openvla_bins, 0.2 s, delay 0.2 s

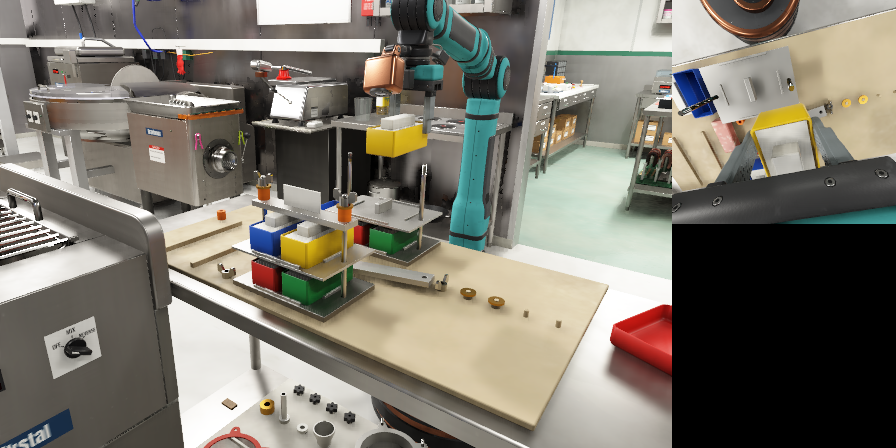R 156 -205 1012, 0 94 35, 80 21 -57, 63. Base. Camera 465, 1 -94 -34

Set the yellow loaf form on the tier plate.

132 147 154 128 128 128 123 128 128 128
